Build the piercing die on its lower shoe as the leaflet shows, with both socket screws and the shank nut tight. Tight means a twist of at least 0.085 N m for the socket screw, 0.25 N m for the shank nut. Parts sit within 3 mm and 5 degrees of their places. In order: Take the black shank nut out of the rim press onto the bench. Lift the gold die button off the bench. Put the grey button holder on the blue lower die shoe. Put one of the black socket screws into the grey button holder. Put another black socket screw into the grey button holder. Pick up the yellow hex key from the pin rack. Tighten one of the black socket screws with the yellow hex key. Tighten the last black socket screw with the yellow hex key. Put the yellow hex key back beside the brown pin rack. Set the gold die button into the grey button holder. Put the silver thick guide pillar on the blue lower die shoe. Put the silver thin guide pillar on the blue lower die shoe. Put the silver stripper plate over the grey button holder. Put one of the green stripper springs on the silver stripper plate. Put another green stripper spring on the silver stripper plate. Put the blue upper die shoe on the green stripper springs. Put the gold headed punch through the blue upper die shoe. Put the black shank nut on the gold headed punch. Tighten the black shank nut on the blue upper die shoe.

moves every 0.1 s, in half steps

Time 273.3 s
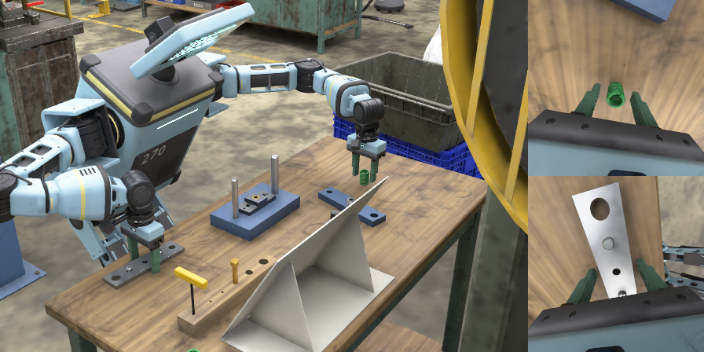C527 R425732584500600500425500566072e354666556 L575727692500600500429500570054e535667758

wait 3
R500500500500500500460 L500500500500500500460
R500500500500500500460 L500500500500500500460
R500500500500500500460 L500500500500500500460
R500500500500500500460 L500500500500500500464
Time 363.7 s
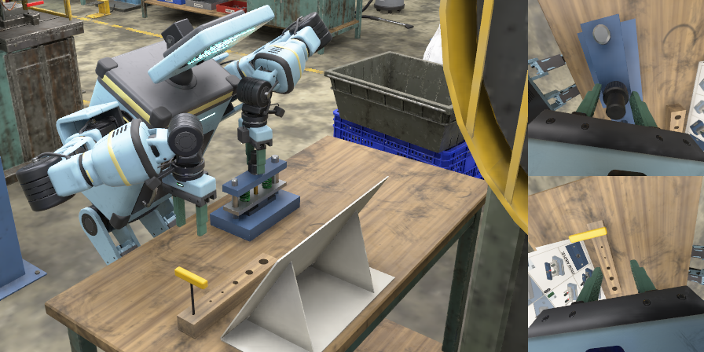C527 R461681544500600500421500561050e388652543 L493695645500600500546500411052e532619708

hold
L500500500
L500500500500502500460
L500500500500502500460
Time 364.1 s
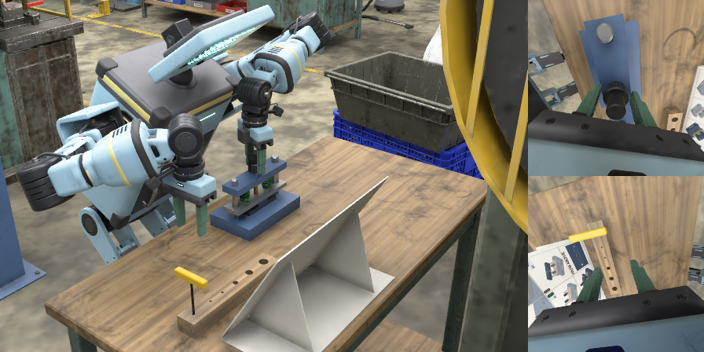C527 R461681544500600500421500561050e388652543 L493695645500600500550500413052e532619708

L500500500500500500460
L500500500500500500490
L500500500500500500490
L500502500500500500490
L500502500500514500500
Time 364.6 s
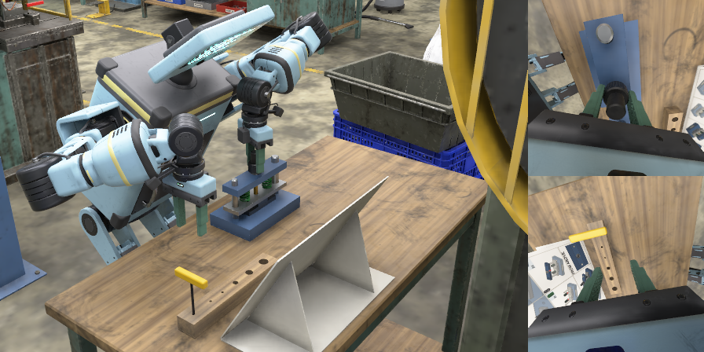C527 R461681544500600500421500561050e388652543 L493695645500600500550500413040e532619708

L500502500500540500500
L500502500500568500500
L500502500500590500500
L500502500500602500500e519532497
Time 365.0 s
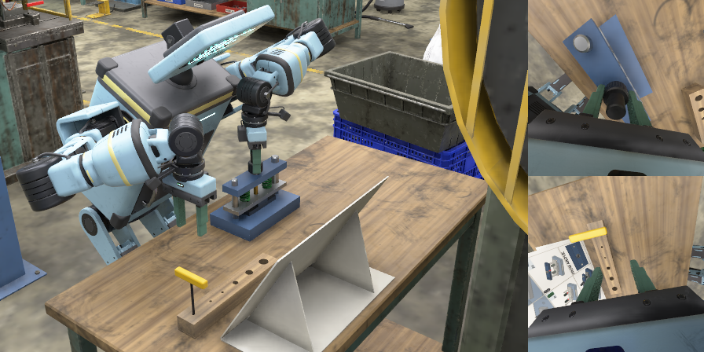C527 R461681544500600500421500561050e388652543 L493695645500600500504500400040e536625707

L500502500500606500500
L500502500500606500500
L502502501500604500500e514530497
L502502501500604500500
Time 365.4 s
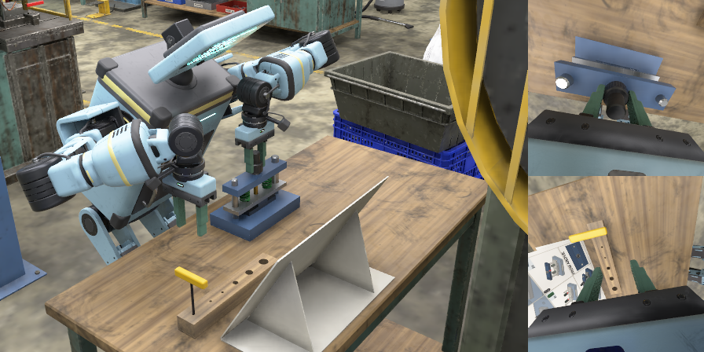C527 R461681544500600500421500561050e388652543 L493695644500600500431500428040e539632706

L500502500500606500500
L502502501500606500500e510528496
L502502501500606500500
L502502501500606500500
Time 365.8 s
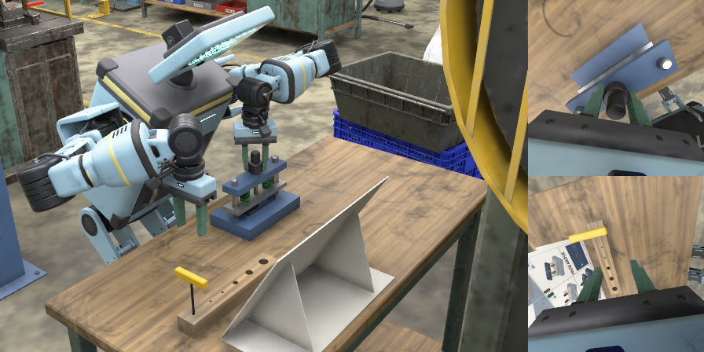C527 R461681544500600500421500561050e389652543 L493695644500600500400500500040e541638705

L502500501500604500500e509524495
L502500501500604500500
L502500501498606499500
L502500501498606499500e502522494
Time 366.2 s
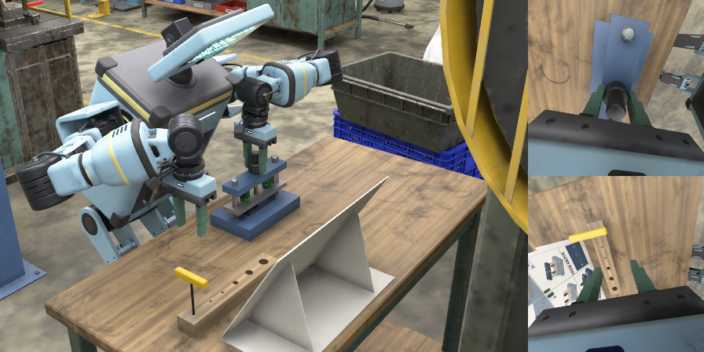C527 R461681544500600500421500561050e388651543 L493695644500600500431500572040e543644703

L502500501500606500500
L502500501498604499500
L502500501498606499500e502520494
L503500499500606500500
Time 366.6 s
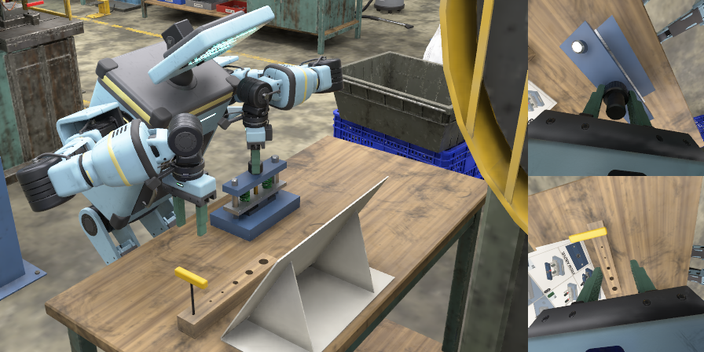C527 R461681544500600500421500561050e388652543 L493695644500600500494500600040e544649702

L502500501500606500500
L502500501498606499500e502518496
L502500501498606499500
L503500499498606499500
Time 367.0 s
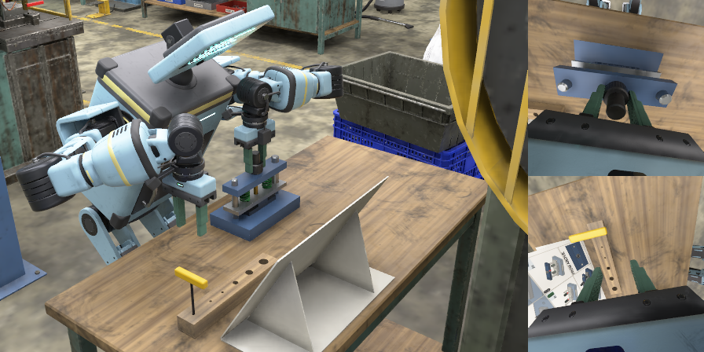C527 R461681544500600500421500561050e388652543 L493695644500600500575500566040e544654701

L503500499500606500500e502516496
L503500499498604499500e500492504
L502500501498604499500e500492504
L502500501500594500500
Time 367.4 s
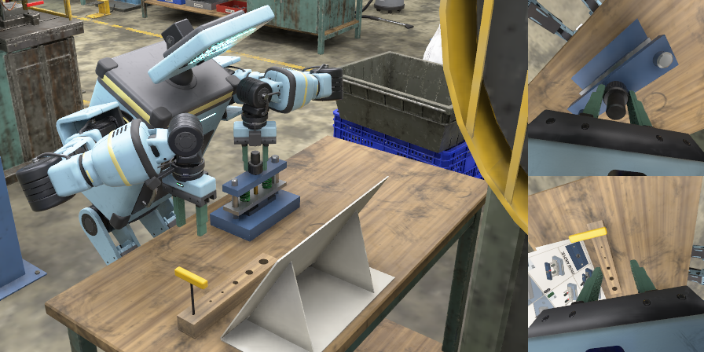C527 R461681544500600500421500561050e388652543 L493695644500600500600500502040e544655700

L503498499500572500500
L503498499500546500500e500502500
L502498501498520499500
hold
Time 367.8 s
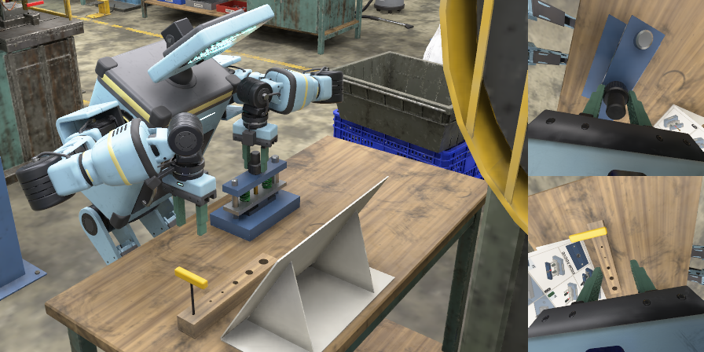C527 R461681544500600500421500561050e388651543 L493695645500600500590500455040e544657700

hold
hold
L503500499500498500514
L503500499500498500512
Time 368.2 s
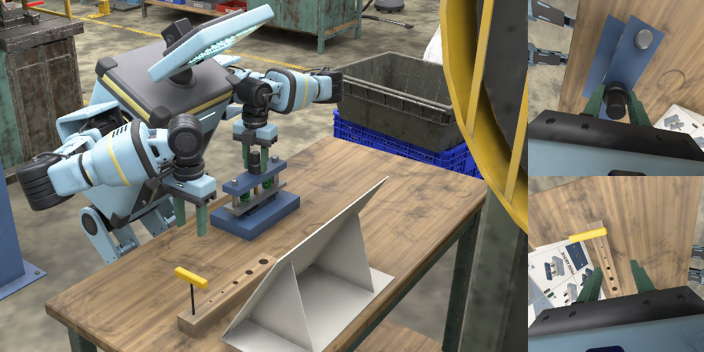C527 R461681544500600500421500561050e388652543 L493695644500600500589500455040e544657700

hold
hold
hold
hold
L498502499500486500500
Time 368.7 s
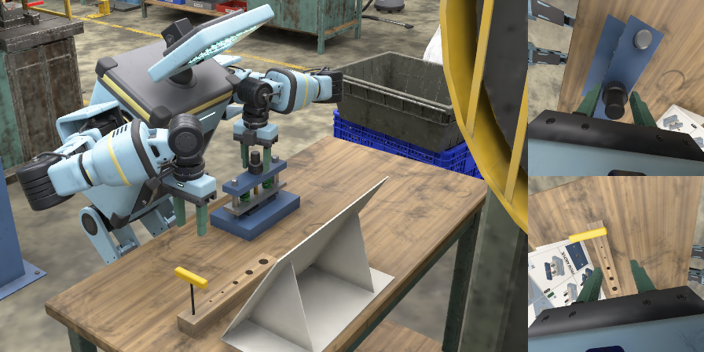C527 R461681544500600500421500561050e388652543 L493695644500600500590500457052e544657700

L498502499500460500500
L499500502500432500500
L499498502500410500500e500480506
L500498500500400500500
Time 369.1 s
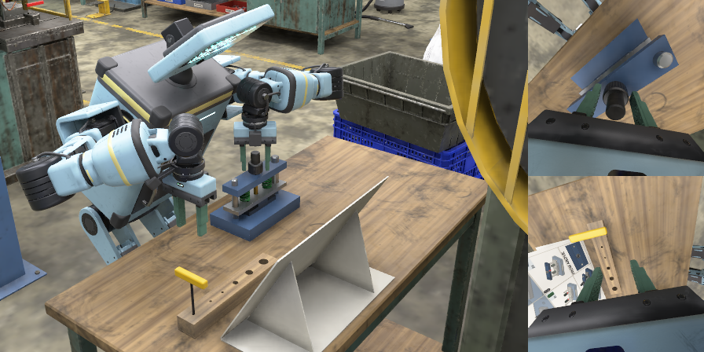C527 R461681544500600500421500561050e388652543 L493695644500600499599500512052e544654701

L501500498500396500500
Re500502500 L500500500500394500500e497476507
L500500500500394500500
L500500500500394500500
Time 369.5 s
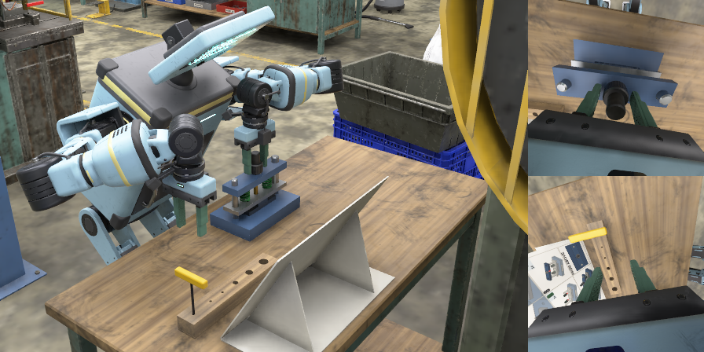C527 R461681544500600500421500561050e388652543 L493695644500600500560500580052e544650702

L500498500499394502500e495474507
L500500500499394502500
L500500500500394500500
L500500500500394500500e493474506
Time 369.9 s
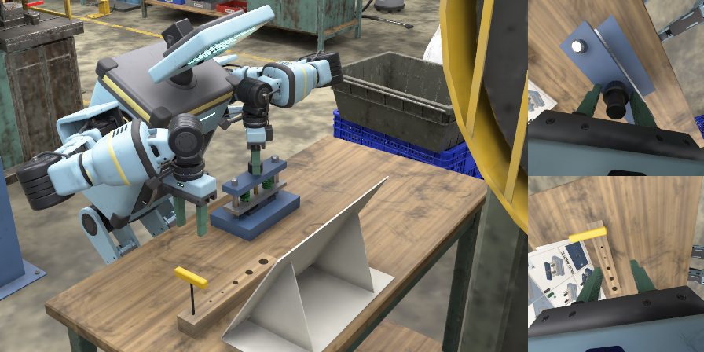C527 R461681544500600500421500561050e388651543 L493695644500600499484501599052e543645703

L500500500500394500500
L500500500500396500500e493472506
L500498500500396500500
L500500500499396502500e491472507
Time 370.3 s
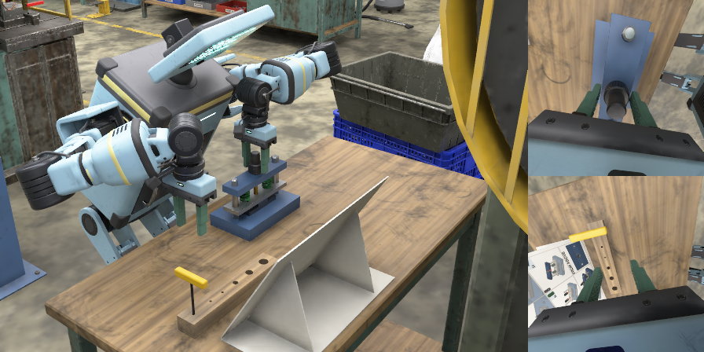C527 R461681544500600500421500561050e388651543 L493695644501600500424501565052e541638704

L500502500499394502500
L500498500500394500500
L500498500500394500500e487468505
L500500500499394502500
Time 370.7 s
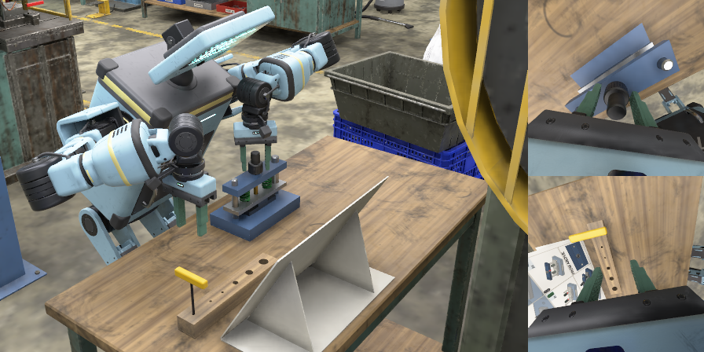C527 R461681544500600500421500561050e388652543 L493695644501600500402500479052e539632706

L500500500499394502500e487468505
L500500500500396500500
L500500500500396500500e481466503
L497502501499394502500
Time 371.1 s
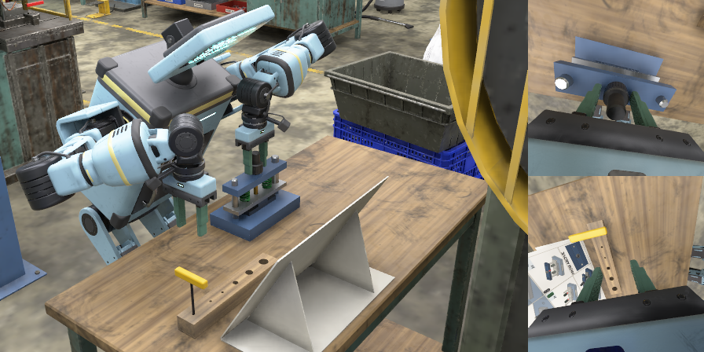C527 R461681544500600500421500561050e388651543 L493695644500600500447500415052e536625707

L500498500499394502500e478466506
L500498500500394500500
L500500500500394500500
L500500500500408500500
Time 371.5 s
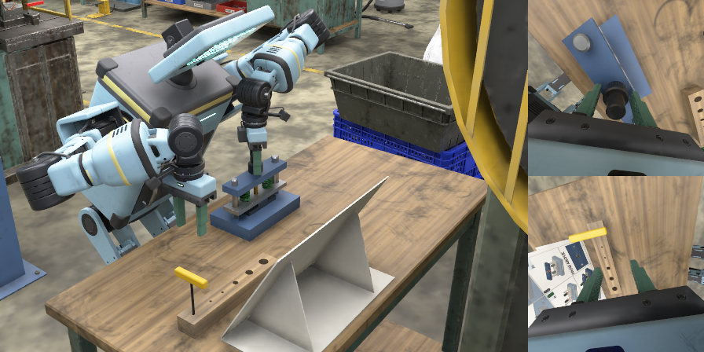C527 R461681544500600500421500561050e388652543 L493695644500600500515500401052e531618708

L500500500500430500500e497496501
L500500500500456500500
L502500501499480502500
hold
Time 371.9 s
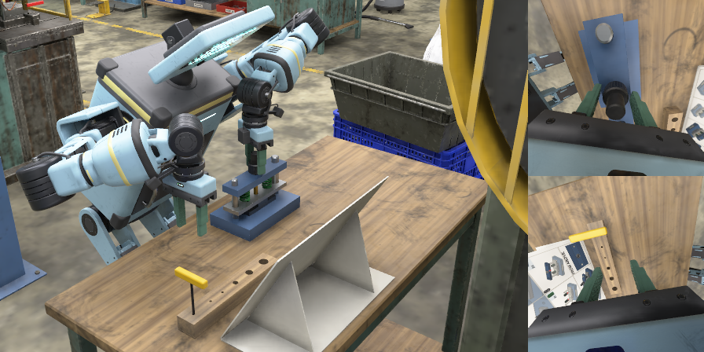C527 R461681544500600500421500561050e388652543 L493695644500600500550500413052e530617708

hold
L500500500500502500460
L500500500500500500460
L500500500500500500460
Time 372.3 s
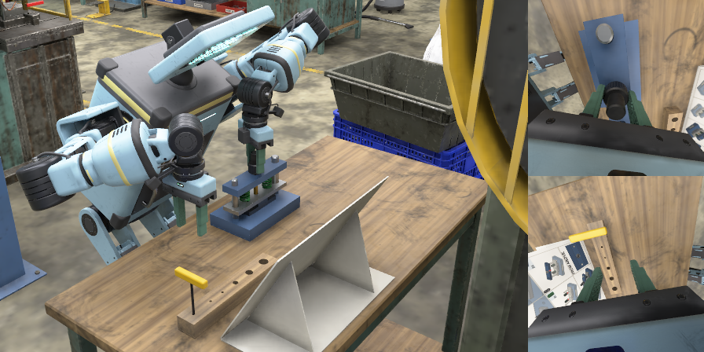C527 R461681544500600500421500561050e388652543 L493695645500600500550500413040e530617708

L500500500500500500490
L500502500500500500490
L500502500500500500490
L500502500500516500500
L500502500500540500500
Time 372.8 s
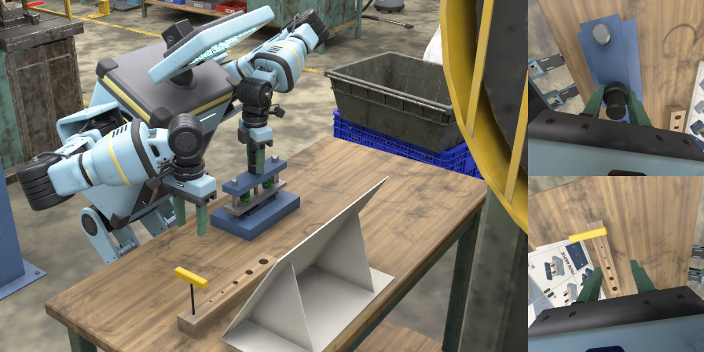C527 R461681544500600500421500561050e388652543 L493695645500600499546500411040e531617708

L500502500501566498500e529544492
L500502500501590498500
L500502500500602500500
L500502500500604500500
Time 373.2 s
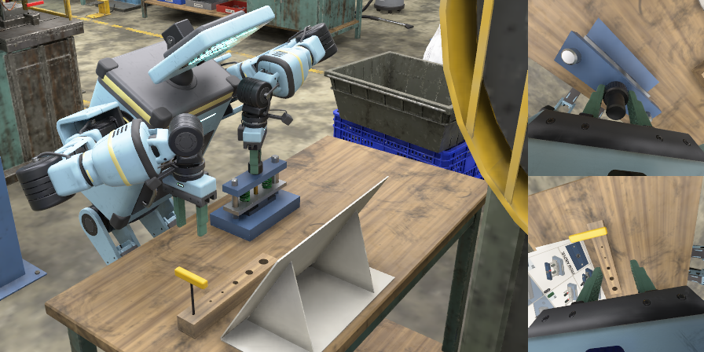C527 R461681544500600500421500561050e388652543 L493695645500600500485500401040e537627707

L500502500500606500500e515532495
L500502500500606500500
L499502502500606500500
L499502502500604500500e510526496
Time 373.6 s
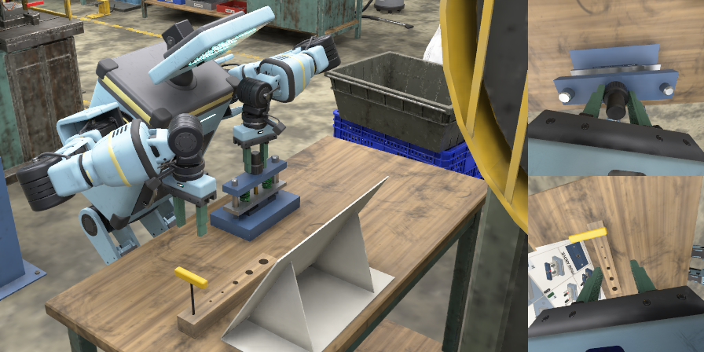C527 R461681544500600500421500561050e388652543 L493695644500600500413500451040e540634706

L499502502500604500500
L501502503500606500500
L501502503500606500500e509526495
L501502503500604500500
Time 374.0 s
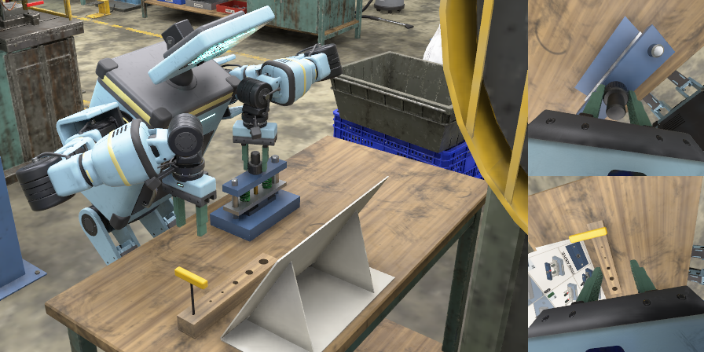C527 R461681544500600500421500561050e388652543 L493695644500600500404500529040e542640704

L501502503498592499500
L502502501498570499500
L502502501500544500500
L502502501501520498500
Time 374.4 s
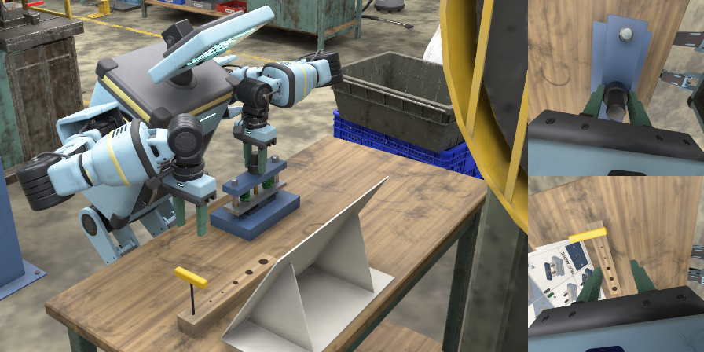C527 R461681544500600500421500561050e388652543 L493695644500600500426500567040e543644703

hold
hold
L502502501500544500500e502504501
L502502501499590497500
